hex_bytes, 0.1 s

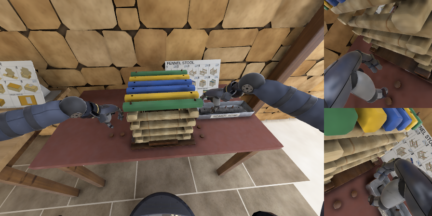R 238 402 403, 0 100 0, -57 0 82, 44, tips 15 17 124, 24 76 125, 7 76 126, -10 40 66, -21 40 59. L -239 450 347, 0 100 0, -43 0 -90, 44, tips 15 -17 124, 24 -76 125, 6 -76 125, -10 -40 66, -21 -39 59. Base. Head -1 45. Camera 569, 0 71 71, 100 0 0

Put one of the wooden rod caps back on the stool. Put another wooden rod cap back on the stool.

8008009278008008008BF8008008008008008008008008008008008008008008008057FF8C880080080089A800800800800800800800800800800800800800800800800800800800800
